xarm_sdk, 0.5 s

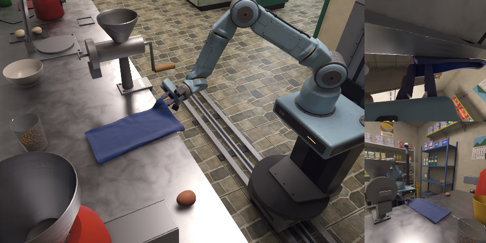R 684 -172 25, 92 38 -7, -36 79 -49, 20. Base. Camera 973 630 711, -31 -67 -67, -91 41 0
arm.set_servo_cartesian([684.2, -171.8, 24.8, -98.1, 60.1, -74.8])
arm.set_gripper_position(233)
base.move(0.0, 0.0, 0.0)

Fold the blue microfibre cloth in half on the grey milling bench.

arm.set_servo_cartesian([652.3, -184.0, 39.4, -101.7, 53.6, -76.9])
arm.set_gripper_position(362)
